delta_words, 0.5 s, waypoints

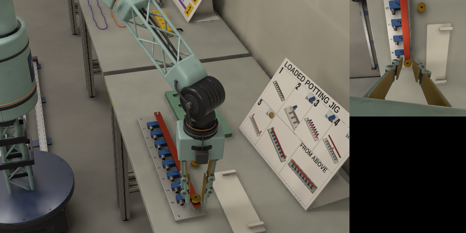R 85 1038 1007, 0 100 0, 100 0 8, 37. Base. Camera 1957, 1 60 80, 100 -2 0

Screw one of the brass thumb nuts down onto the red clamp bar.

R up 1 ccw 30 close 11 B500500500
